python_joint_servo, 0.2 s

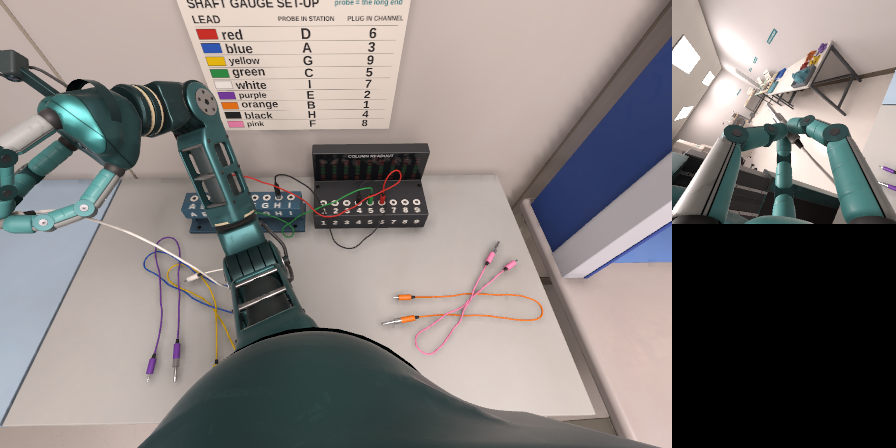R joints -15 46 95 139 -87 141, 341 267 1310, -75 65 -14, 20 2 -98, 4, tips 0 -4 147, 11 6 151, -12 7 151. Torso joints 673. Base. Camera 100 -14 1556, 55 -11 -83, -20 -98 0
arm.servo_j([-0.256, 0.798, 1.653, 2.434, -1.519, 2.468])
arm.gripper.move(0.004)
arm.move_thumb(0.000, -0.004, 0.147)
arm.move_index(0.011, 0.006, 0.151)
arm.move_middle(-0.012, 0.007, 0.151)
torso.move(0.673)
base.move(0.000, 0.000, 0.000)

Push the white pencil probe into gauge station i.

arm.servo_j([-0.306, 0.689, 1.681, 2.454, -1.591, 2.451])
arm.gripper.move(0.000)
arm.move_thumb(0.000, -0.004, 0.148)
arm.move_index(-0.006, 0.002, 0.142)
arm.move_middle(0.006, 0.001, 0.141)
